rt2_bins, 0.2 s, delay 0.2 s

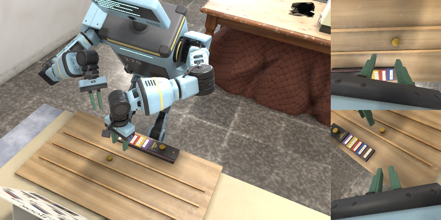R 479 -31 865, 45 46 -77, 71 -70 0, 16. L 602 144 844, 0 0 -100, -28 -96 0, 46. Camera 1271 534 1723, -71 -23 -67, -38 92 8

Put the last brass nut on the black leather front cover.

0 128 128 128 128 128 128 218 132 122 122 128 129 145 148
